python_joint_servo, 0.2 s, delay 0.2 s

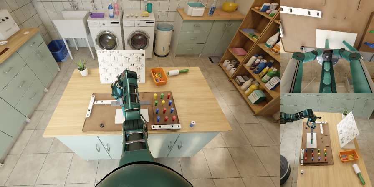R joints -11 42 69 34 -89 125, 604 164 1058, 0 -1 -100, -30 -95 1, 37, tips 0 -26 152, 23 14 153, -24 14 153. Torso joints 822. Base. Head 5 49. Camera 108 5 1714, 66 5 -75, 8 -100 0
arm.servo_j([-0.195, 0.736, 1.206, 0.589, -1.561, 2.183])
arm.gripper.move(0.037)
arm.move_thumb(0.000, -0.026, 0.152)
arm.move_index(0.023, 0.014, 0.153)
arm.move_middle(-0.024, 0.014, 0.153)
torso.move(0.822)
base.move(0.000, 0.000, 0.000)
head.move(0.080, 0.853)

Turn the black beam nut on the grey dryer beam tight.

arm.servo_j([-0.182, 0.988, 0.686, 0.685, -1.850, 1.391])
arm.gripper.move(0.023)
arm.move_thumb(0.000, -0.020, 0.152)
arm.move_index(0.016, 0.009, 0.151)
arm.move_middle(-0.016, 0.009, 0.151)
